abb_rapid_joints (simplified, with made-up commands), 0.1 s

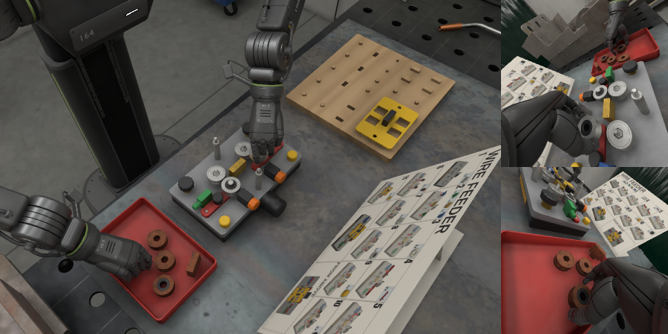R joints 96 66 -119 100 96 -30 -11, 527 -285 23, 0 0 -100, 77 63 0, 29, tips 13 11 105, 13 68 105, 5 36 62, -8 34 55, -18 33 50. L joints 105 32 -116 100 83 -35 27, 548 35 101, 0 0 -100, -68 74 0, 21, tips 13 -15 104, 13 -61 105, 5 -38 53, -9 -35 47, -18 -35 43. Torso joints 707. Base. Camera 905 -339 778, -41 40 -82, 70 71 0
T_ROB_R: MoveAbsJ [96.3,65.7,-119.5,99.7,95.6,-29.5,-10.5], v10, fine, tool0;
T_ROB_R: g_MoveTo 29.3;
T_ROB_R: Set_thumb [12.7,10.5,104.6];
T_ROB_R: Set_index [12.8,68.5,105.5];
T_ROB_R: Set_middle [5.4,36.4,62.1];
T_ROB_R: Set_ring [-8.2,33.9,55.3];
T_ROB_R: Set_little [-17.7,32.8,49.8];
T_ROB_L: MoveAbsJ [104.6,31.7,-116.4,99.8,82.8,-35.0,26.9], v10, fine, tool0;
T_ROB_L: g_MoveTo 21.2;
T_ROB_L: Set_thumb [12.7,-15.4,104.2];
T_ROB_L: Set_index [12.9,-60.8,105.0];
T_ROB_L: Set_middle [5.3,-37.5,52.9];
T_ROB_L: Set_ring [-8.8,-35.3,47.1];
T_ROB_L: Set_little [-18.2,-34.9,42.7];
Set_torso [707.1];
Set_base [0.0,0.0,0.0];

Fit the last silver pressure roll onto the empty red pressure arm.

T_ROB_R: g_MoveTo 29.1;
T_ROB_R: Set_thumb [12.7,10.2,104.5];
T_ROB_R: Set_index [12.8,68.8,105.5];
T_ROB_R: Set_middle [5.4,36.5,61.6];
T_ROB_R: Set_little [-17.5,32.7,49.8];
T_ROB_L: MoveAbsJ [103.8,31.7,-116.6,99.7,81.6,-34.5,27.4], v40, fine, tool0;
T_ROB_L: g_MoveTo 5.7;
T_ROB_L: Set_thumb [13.5,-34.0,100.2];
T_ROB_L: Set_index [15.1,-42.9,100.0];
T_ROB_L: Set_middle [5.4,-37.6,52.8];
T_ROB_L: Set_ring [-9.0,-35.5,46.8];
T_ROB_L: Set_little [-17.7,-34.0,43.3];
Set_base [-0.1,0.2,0.0];
